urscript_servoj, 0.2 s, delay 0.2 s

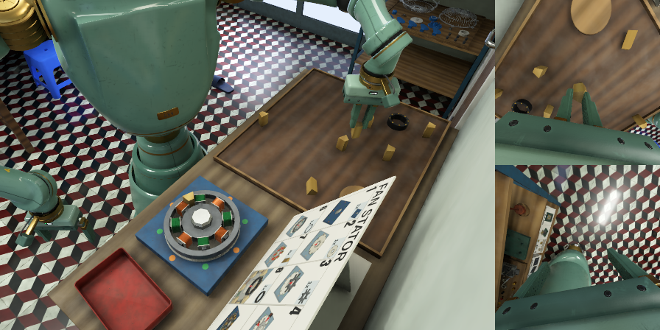R joints 70 71 -125 119 -155 54 -92, 250 -350 686, 0 -1 -100, -49 -87 0, 108. L joints 73 69 -64 105 120 -116 37, 458 389 946, 0 0 -100, -57 -82 0, 18. Torso joints 306. Base. Camera 863 -155 1491, -57 33 -75, 48 88 1
servoj([1.2197, 1.2324, -2.1836, 2.0725, -2.7081, 0.9498, -1.6054]) # right
rq_move(5) # right
servoj([1.2763, 1.2001, -1.1204, 1.8264, 2.0986, -2.0203, 0.6543]) # left
rq_move(214) # left
set_torso([0.306])
set_base([0.000, 0.000, 0.0000])

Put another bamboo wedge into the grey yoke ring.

servoj([1.2196, 1.2328, -2.1836, 2.0723, -2.7078, 0.9488, -1.6056]) # right
servoj([1.3724, 1.0484, -1.2469, 1.9930, 2.1102, -2.0442, 1.2819]) # left
rq_move(233) # left
set_base([0.000, 0.000, -0.0003])
